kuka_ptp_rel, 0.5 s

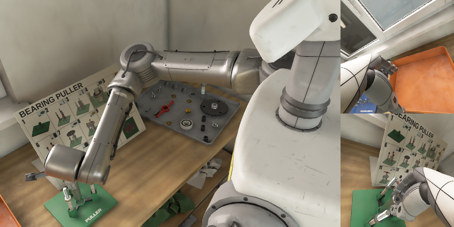R joints 81 20 -94 103 60 -104 157, 591 15 123, 4 2 -100, 58 -82 0, 15, tips 16 34 134, 26 67 135, 6 65 135, -11 47 60. L joints 35 62 -12 127 53 -100 51, 596 375 341, 0 0 -100, -99 -11 0, 104, tips 9 10 133, 25 -112 135, 6 -113 135, -11 -113 131. Torso joints 781. Base. Camera 88 408 854, 33 -70 -63, -91 -42 0

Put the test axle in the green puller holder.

R: PTP_REL {A1 -0.72, A2 -0.43, A3 -0.50, A4 -0.82, A5 -0.81, A6 0.47, A7 -0.11}
R: GRIP(0.6)
R: SET_thumb({thumb_x 0.0, thumb_y 0.0, thumb_z 0.9})
R: SET_index({index_x 0.1, index_y -1.0, index_z 0.0})
L: PTP_REL {A1 -0.04, A2 0.02, A3 0.03, A4 -0.06, A5 0.02, A6 0.06, A7 -0.06}
